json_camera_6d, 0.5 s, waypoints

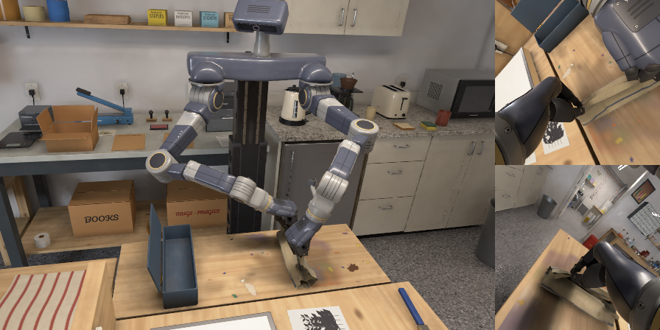R 141 210 1189, 24 84 48, 95 -31 6, 0, tips 12 39 125, 20 49 125, 6 45 63, -10 43 56, -22 42 51. L 165 261 1036, 24 84 48, 95 -31 6, 0, tips 16 -41 125, 16 -53 126, 6 -45 63, -10 -43 56, -22 -42 51. Base. Camera 777, 5 -90 -44
{"right": {"position": [0.141, 0.210, 1.189], "rotation": [-0.195, -0.438, 0.877, 0.950, -0.307, 0.058], "gripper": 0.000, "thumb": [0.012, 0.039, 0.125], "index": [0.020, 0.049, 0.125], "middle": [0.006, 0.045, 0.063], "ring": [-0.010, 0.043, 0.056], "little": [-0.022, 0.042, 0.051]}, "left": {"position": [0.165, 0.261, 1.036], "rotation": [-0.198, -0.442, 0.875, 0.950, -0.305, 0.061], "gripper": 0.000, "thumb": [0.016, -0.041, 0.125], "index": [0.016, -0.053, 0.126], "middle": [0.006, -0.045, 0.063], "ring": [-0.010, -0.043, 0.056], "little": [-0.022, -0.042, 0.051]}, "base": [0.000, 0.000, 0.000]}

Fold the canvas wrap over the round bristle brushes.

{"right": {"position": [0.129, 0.213, 1.187], "rotation": [-0.195, -0.437, 0.878, 0.937, -0.347, 0.035], "gripper": 0.000, "thumb": [0.016, 0.055, 0.120], "index": [0.019, 0.037, 0.120], "middle": [0.006, 0.044, 0.063], "ring": [-0.010, 0.043, 0.056], "little": [-0.021, 0.041, 0.052]}, "left": {"position": [0.148, 0.266, 1.035], "rotation": [-0.198, -0.439, 0.877, 0.937, -0.348, 0.038], "gripper": 0.000, "thumb": [0.016, -0.056, 0.120], "index": [0.018, -0.038, 0.120], "middle": [0.006, -0.045, 0.063], "ring": [-0.010, -0.044, 0.055], "little": [-0.021, -0.042, 0.051]}, "base": [0.000, 0.000, 0.000]}
